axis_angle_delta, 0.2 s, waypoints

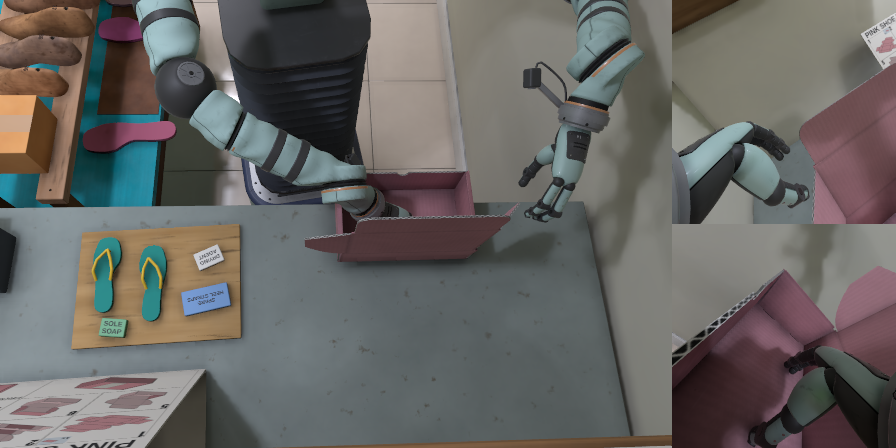R 553 106 13, 5 0 -100, 40 91 2, 81, tips 14 -7 103, 18 89 104, 4 90 105. L 621 263 282, 18 -35 -92, -96 16 -24, 44, tips 12 -11 105, 18 -67 105, 4 -68 106. Base. Camera 857 -96 981, -33 10 -94, 19 98 4

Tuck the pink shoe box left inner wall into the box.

right position: 0.0 -0.1 -0.6; rotation: -0.55 0.36 0.76 0.4; thumb: -0.2 0.1 -0.1; index: 0.0 0.0 0.0; middle: 0.1 -0.2 0.1
left position: 2.6 -2.6 3.7; rotation: 0.91 -0.31 0.27 5.5; gripper: 4.4; thumb: 0.0 0.0 0.0; index: 0.0 0.0 0.0
base: 0.0 0.0 0.0
